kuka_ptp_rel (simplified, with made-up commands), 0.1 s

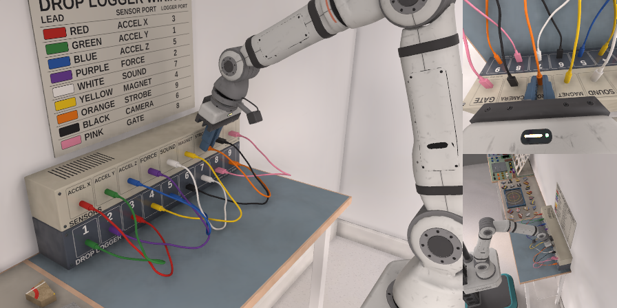R joints 2 11 109 1 36 -3, 605 -14 951, 41 0 -91, 0 100 0, 11. Torso joints 350. Camera -14 752 1340, 54 -75 -39, -81 -58 0

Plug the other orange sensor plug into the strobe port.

PTP_REL {A1 -0.03, A2 -0.06, A3 0.01, A4 0.11, A5 -0.15, A6 -0.09}
GRIP(24.6)
